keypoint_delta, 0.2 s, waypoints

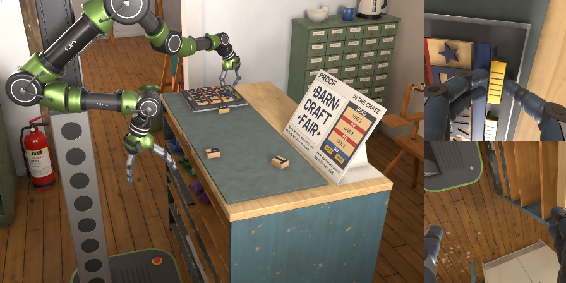R -200 780 1279, 27 96 5, 95 -27 17, 126, tips 0 -75 146, 12 74 147, -12 74 147. L 80 825 2156, -7 100 -3, 94 7 32, 18, tips 0 18 145, 12 -17 147, -12 -17 146. Base. Camera 876, 0 47 89, 100 1 0

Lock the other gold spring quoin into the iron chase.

R500500500500501499500500500i500500500m500500500 L500499500504501501495501498t500501500i500498500m500498500 B500500500
